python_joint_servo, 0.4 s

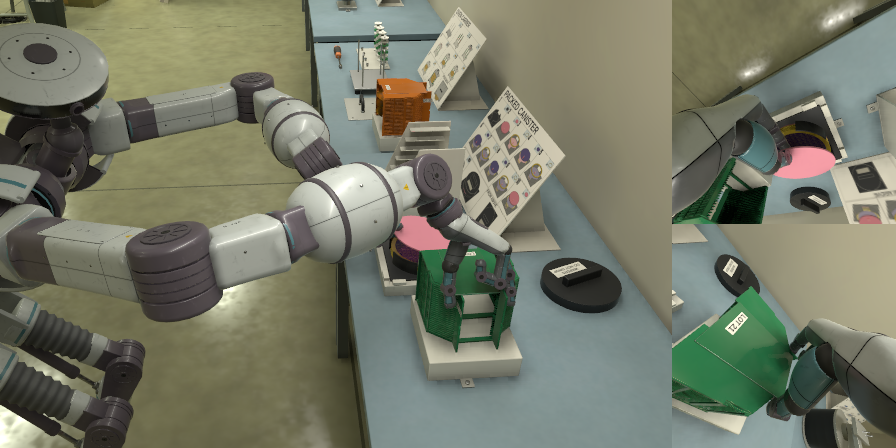R joints 145 41 -108 77 68 -70 35, 958 -342 172, -1 -35 -94, 100 -2 0, 60, tips 22 5 153, 22 116 155, 9 56 79. L joints 125 27 -87 103 59 -77 -94, 853 -20 109, 95 1 -32, 31 21 93, 0, tips 22 -48 153, 25 -66 155, 9 -56 79. Torso joints 310. Base. Camera 625 -1220 933, 7 83 -55, 100 -8 0
right.servo_j([2.530, 0.711, -1.892, 1.347, 1.191, -1.218, 0.620])
right.gripper.move(0.060)
right.move_thumb(0.022, 0.005, 0.153)
right.move_index(0.022, 0.116, 0.155)
right.move_middle(0.009, 0.056, 0.079)
left.servo_j([2.185, 0.476, -1.524, 1.792, 1.028, -1.351, -1.641])
left.gripper.move(0.000)
left.move_thumb(0.022, -0.048, 0.153)
left.move_index(0.025, -0.066, 0.155)
left.move_middle(0.009, -0.056, 0.079)
torso.move(0.310)
base.move(0.000, 0.000, 0.000)

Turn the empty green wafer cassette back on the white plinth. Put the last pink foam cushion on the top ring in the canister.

right.servo_j([2.530, 0.711, -1.891, 1.347, 1.192, -1.219, 0.619])
right.gripper.move(0.080)
right.move_thumb(0.022, -0.012, 0.152)
right.move_index(0.022, 0.129, 0.153)
right.move_middle(0.009, 0.056, 0.086)
left.servo_j([2.168, 0.462, -1.528, 1.766, 1.037, -1.348, -1.646])
left.move_thumb(0.022, -0.046, 0.153)
left.move_index(0.025, -0.067, 0.155)
